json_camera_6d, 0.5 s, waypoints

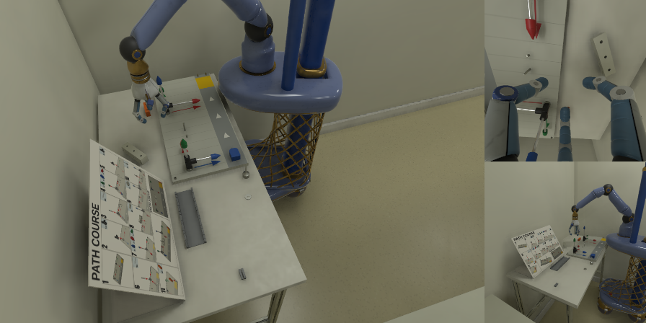R -327 -174 1095, 0 64 77, -100 -7 6, 62, tips 0 -39 146, 34 20 147, -33 19 147. Base. Camera 868, -1 -64 -77
{"arm": {"position": [-0.327, -0.174, 1.095], "rotation": [-0.096, 0.768, -0.634, -0.995, -0.072, 0.063], "gripper": 0.062, "thumb": [0.000, -0.039, 0.146], "index": [0.034, 0.020, 0.147], "middle": [-0.033, 0.019, 0.147]}, "base": [0.000, 0.000, 0.000]}

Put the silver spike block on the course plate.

{"arm": {"position": [-0.396, -0.085, 1.093], "rotation": [0.694, 0.546, -0.470, -0.720, 0.540, -0.436], "gripper": 0.062, "thumb": [0.000, -0.039, 0.146], "index": [0.035, 0.020, 0.147], "middle": [-0.034, 0.019, 0.147]}, "base": [0.000, 0.000, 0.000]}
